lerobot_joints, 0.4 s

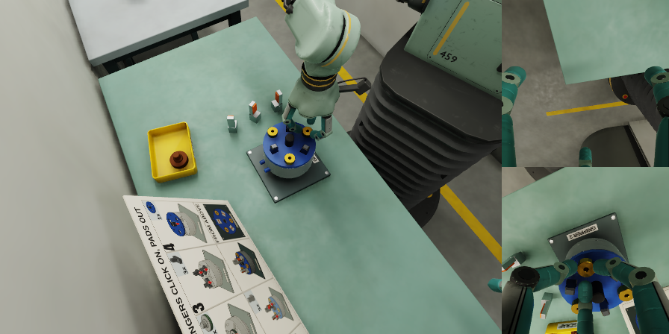R joints 127 38 -120 121 -92 85 -151, 408 -175 142, 0 0 -100, 95 32 0, 22, tips 0 -19 146, 17 9 146, -17 9 147. L joints 121 50 -105 95 -111 120 -86, 486 304 218, 0 0 -100, 0 -100 0, 142, tips 0 82 147, 71 -41 147, -71 -41 147. Torso joints 281. Base. Camera 731 3 689, -28 -34 -90, -68 73 -6
{"right_j1.pos": 127.1, "right_j2.pos": 38.0, "right_j3.pos": -120.4, "right_j4.pos": 121.0, "right_j5.pos": -92.2, "right_j6.pos": 84.6, "right_j7.pos": -151.4, "right_grip.pos": 16, "right_thumb_x.pos": 0.0, "right_thumb_y.pos": -19.4, "right_thumb_z.pos": 146.0, "right_index_x.pos": 16.9, "right_index_y.pos": 9.4, "right_index_z.pos": 146.1, "right_middle_x.pos": -16.5, "right_middle_y.pos": 9.4, "right_middle_z.pos": 146.6, "left_j1.pos": 120.7, "left_j2.pos": 49.6, "left_j3.pos": -104.8, "left_j4.pos": 95.5, "left_j5.pos": -110.7, "left_j6.pos": 119.9, "left_j7.pos": -86.2, "left_grip.pos": 100, "left_thumb_x.pos": 0.0, "left_thumb_y.pos": 82.0, "left_thumb_z.pos": 146.6, "left_index_x.pos": 71.1, "left_index_y.pos": -41.0, "left_index_z.pos": 146.5, "left_middle_x.pos": -71.1, "left_middle_y.pos": -41.0, "left_middle_z.pos": 146.5, "t1.pos": 280.5, "forward.pos": 0.0, "left.pos": 0.0, "turn_left.pos": 0.0}

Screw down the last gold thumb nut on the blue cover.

{"right_j1.pos": 126.5, "right_j2.pos": 37.9, "right_j3.pos": -120.5, "right_j4.pos": 121.1, "right_j5.pos": -92.6, "right_j6.pos": 84.4, "right_j7.pos": -169.4, "right_grip.pos": 7, "right_thumb_x.pos": 0.0, "right_thumb_y.pos": -13.2, "right_thumb_z.pos": 146.1, "right_index_x.pos": 10.6, "right_index_y.pos": 6.4, "right_index_z.pos": 146.2, "right_middle_x.pos": -9.7, "right_middle_y.pos": 6.0, "right_middle_z.pos": 146.2, "left_j1.pos": 120.7, "left_j2.pos": 49.6, "left_j3.pos": -104.8, "left_j4.pos": 95.5, "left_j5.pos": -110.7, "left_j6.pos": 119.9, "left_j7.pos": -86.2, "left_grip.pos": 100, "left_thumb_x.pos": 0.0, "left_thumb_y.pos": 82.0, "left_thumb_z.pos": 146.6, "left_index_x.pos": 71.1, "left_index_y.pos": -41.0, "left_index_z.pos": 146.5, "left_middle_x.pos": -71.1, "left_middle_y.pos": -41.0, "left_middle_z.pos": 146.5, "t1.pos": 280.5, "forward.pos": 0.1, "left.pos": 0.1, "turn_left.pos": 0.0}
